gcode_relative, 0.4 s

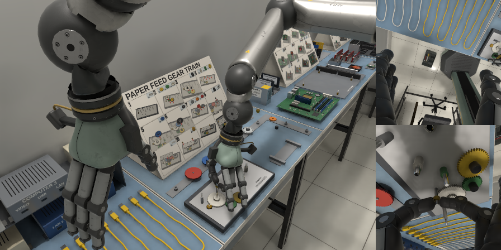R 458 23 849, 10 26 -96, -85 53 5, 5, tips 0 -14 129, 23 91 138, 0 8 131, -23 91 138. L 474 342 1120, 0 0 -100, 0 -100 0, 126, tips 0 76 145, 23 -74 147, 0 -74 147, -23 -74 147. Base. Camera 233 533 1426, 44 -71 -55, -87 -49 -5

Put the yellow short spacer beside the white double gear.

T1 G91 G1 X0.1 Y0.2 Z-2.9 A0.0 B0.0 C0.0 S0.0
